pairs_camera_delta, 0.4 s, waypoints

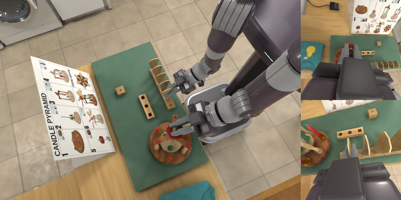R 73 -28 911, -72 50 49, -37 -87 34, 7. L 78 91 640, -73 37 57, -20 -92 34, 16. Camera 932, -4 -35 -94

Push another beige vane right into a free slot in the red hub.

R: position x=-1 y=-9 z=-24 rotation rx=-0.1 ry=+0.0 rz=+0.1 grip=-6 | L: position x=+0 y=+0 z=+1 rotation rx=+0.3 ry=+2.5 rz=+6.5 grip=-16
